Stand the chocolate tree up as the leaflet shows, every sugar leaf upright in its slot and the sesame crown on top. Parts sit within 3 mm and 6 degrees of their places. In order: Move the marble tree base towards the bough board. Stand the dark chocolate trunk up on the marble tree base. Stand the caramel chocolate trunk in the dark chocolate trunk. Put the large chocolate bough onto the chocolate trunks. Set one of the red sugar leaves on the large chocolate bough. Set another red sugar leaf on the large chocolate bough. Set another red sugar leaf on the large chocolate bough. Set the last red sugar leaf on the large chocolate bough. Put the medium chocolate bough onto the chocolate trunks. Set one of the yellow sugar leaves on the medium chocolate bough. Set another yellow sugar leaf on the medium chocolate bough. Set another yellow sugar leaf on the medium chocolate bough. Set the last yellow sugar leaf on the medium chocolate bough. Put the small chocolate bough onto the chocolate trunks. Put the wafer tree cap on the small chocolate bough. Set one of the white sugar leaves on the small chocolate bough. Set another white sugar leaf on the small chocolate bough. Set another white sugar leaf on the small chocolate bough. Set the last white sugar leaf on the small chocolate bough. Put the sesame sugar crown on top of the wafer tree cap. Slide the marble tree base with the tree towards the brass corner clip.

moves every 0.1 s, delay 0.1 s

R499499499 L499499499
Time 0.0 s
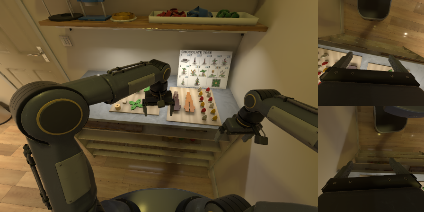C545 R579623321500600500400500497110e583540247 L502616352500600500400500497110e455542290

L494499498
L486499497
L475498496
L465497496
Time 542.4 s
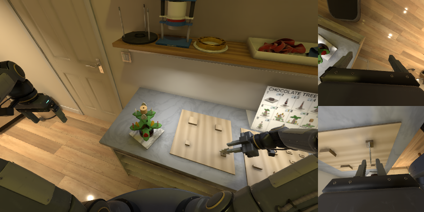C545 R596661331446582519467500406028e603553277 L384610336500600500400500497110e422540269

hold
hold
R499499499
hold
R499499500
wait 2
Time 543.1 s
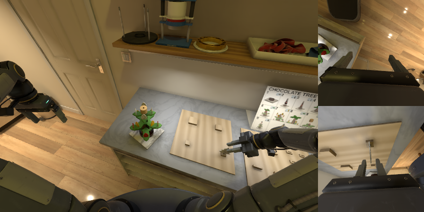C545 R596661331446582519467500406028e602553277 L384610336500600500400500497110e422540269

R500500499500500500497
R500502499500500500496
R500504499500500500508
R500505499
R500505499500500500497
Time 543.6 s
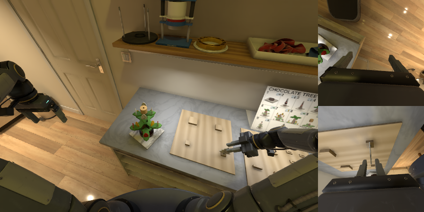C545 R596662332446582519467500406024e603554277 L384610336500600500400500497110e422540269

R500505499
R500505499
R500505500500499499500
R500505499
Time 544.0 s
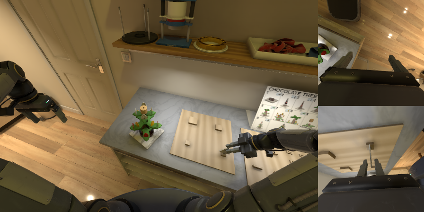C545 R596665331446582519467500406021e604555278 L384610336500600500400500497110e422540269

R500505499500500500500
R500505499
R500505499
R500505499500500500503
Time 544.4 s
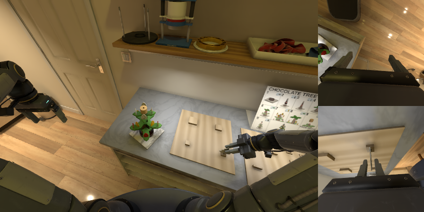C545 R596667332446582519467500405021e606556279 L384610336500600500400500497110e422540269

R500506499
R500506499
R500506499
R500505499500500500503
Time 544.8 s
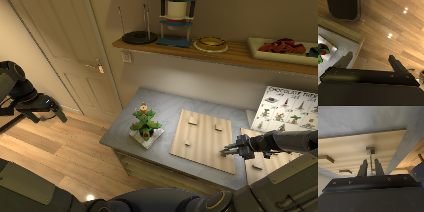C545 R596670332446582519467500405021e607558281 L384610336500600500400500497110e422540269

R500504499500500500503
R499503499500500500503
R499502499500500500503
R500500499500500500497
